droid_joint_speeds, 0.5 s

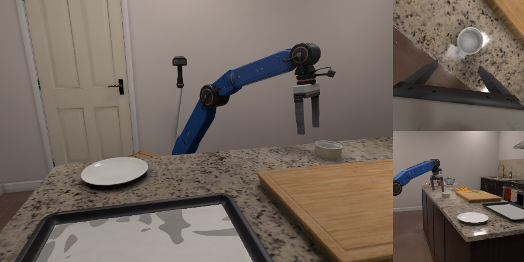R joints 13 29 43 0 99 -1, 1059 -256 88, 16 -4 -99, -21 -98 0, 128. Camera 1208 -1267 348, -53 80 -28, 83 55 -1

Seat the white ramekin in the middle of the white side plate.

[0.05, 0.17, -0.12, -0.01, -0.30, 0.03, 0.00]
